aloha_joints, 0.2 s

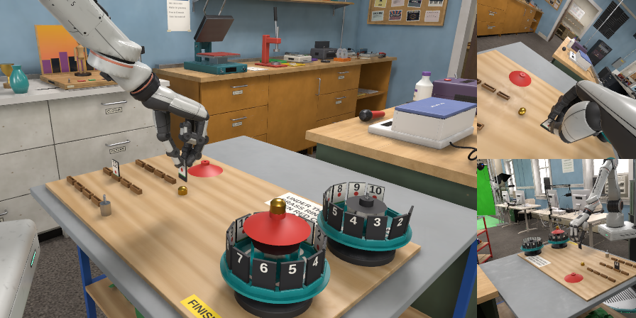R joints -44 6 128 -68 21 76, 481 352 150, 6 3 -100, 94 33 7, 0, tips 21 56 177, 33 77 178, 8 77 178, -14 61 80, -31 59 73. Torso joints 518. Base. Camera 335 -515 465, 29 89 -34, 95 -31 2
[-0.773, 0.104, 2.227, -1.192, 0.358, 1.331, 0.00, 0.021, 0.056, 0.177, 0.033, 0.077, 0.178, 0.008, 0.077, 0.178, -0.014, 0.061, 0.080, -0.031, 0.059, 0.073, 0.518, 0.000, 0.000, 0.000]

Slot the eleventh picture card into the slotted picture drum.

[-0.660, 0.125, 2.172, -1.057, 0.313, 1.141, 0.00, 0.022, 0.065, 0.174, 0.032, 0.073, 0.177, 0.008, 0.073, 0.176, -0.015, 0.061, 0.080, -0.030, 0.059, 0.073, 0.518, 0.000, 0.000, 0.000]
